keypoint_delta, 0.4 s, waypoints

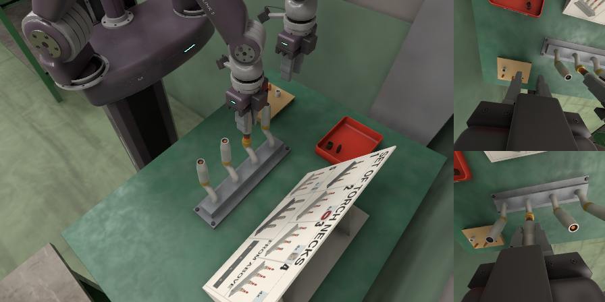R 25 543 492, 0 100 0, -67 0 -74, 25. L 145 497 624, 0 100 1, -68 0 -74, 31. Base. Camera 1581, -4 80 60, 100 5 0

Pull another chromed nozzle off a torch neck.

R499450498491500492505500509 L501501499 B500500500
